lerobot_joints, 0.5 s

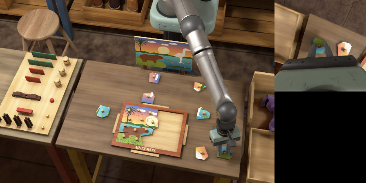R joints -19 75 20 40 -23 53 8, 737 335 26, 22 10 -97, 44 -90 0, 28. Torso joints 589. Base. Camera 1502 222 1480, -55 -17 -81, -22 97 -5
{"j1.pos": -19.1, "j2.pos": 75.2, "j3.pos": 19.9, "j4.pos": 40.4, "j5.pos": -23.3, "j6.pos": 52.9, "j7.pos": 7.9, "grip.pos": 25, "t1.pos": 588.9, "forward.pos": 0.0, "left.pos": 0.0, "turn_left.pos": 0.0}

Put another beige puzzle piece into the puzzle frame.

{"j1.pos": -19.1, "j2.pos": 75.4, "j3.pos": 19.9, "j4.pos": 40.3, "j5.pos": -23.3, "j6.pos": 52.7, "j7.pos": 7.8, "grip.pos": 22, "t1.pos": 588.9, "forward.pos": 0.0, "left.pos": 0.2, "turn_left.pos": 0.0}
